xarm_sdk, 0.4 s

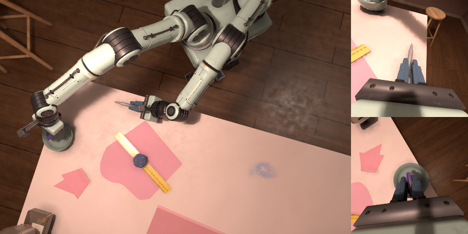R 79 -819 996, 20 -43 -88, -91 -42 0, 18. L 119 -505 920, -54 -60 -59, -74 67 0, 12. Camera 340 -429 2025, -9 5 -99, 48 88 0
right.set_servo_cartesian([79.2, -819.1, 995.9, -180.0, -28.2, -65.3])
right.set_gripper_position(158)
left.set_servo_cartesian([118.6, -504.6, 919.5, 179.9, -53.9, -132.0])
left.set_gripper_position(106)

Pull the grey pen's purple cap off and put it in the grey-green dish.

right.set_servo_cartesian([83.2, -827.5, 957.0, -179.8, -27.4, -65.1])
right.set_gripper_position(73)
left.set_servo_cartesian([118.5, -504.6, 919.7, 179.9, -53.9, -132.0])
left.set_gripper_position(57)
